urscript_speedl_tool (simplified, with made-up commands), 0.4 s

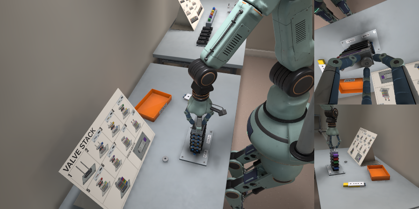R 122 704 623, 1 100 0, -92 1 -39, 35, tips 0 -25 146, 22 13 147, -22 13 146. Base. Camera 887, -4 68 73, 100 6 0

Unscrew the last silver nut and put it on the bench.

speedl(in_tool([0.000, 0.000, 0.000, 0.00, 0.00, 2.20]), a=5)
rq_move(192)
set_thumb([0.000, 0.000, 0.000])
set_index([0.000, 0.000, 0.000])
set_middle([0.000, 0.000, 0.000])
set_base([0.000, 0.000, 0.000])
